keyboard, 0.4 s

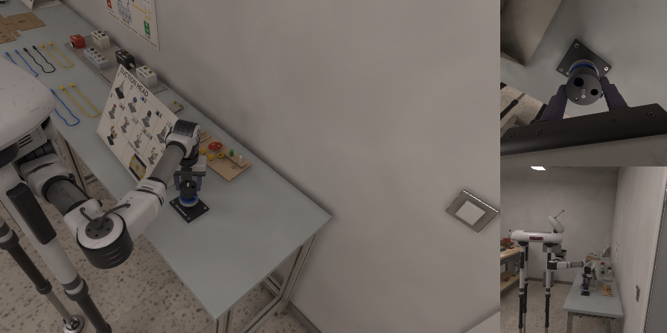R -117 829 712, 0 100 0, 100 1 5, 55. Base. Camera 935, 7 71 70, 100 -10 0

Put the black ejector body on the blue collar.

> f13 x10
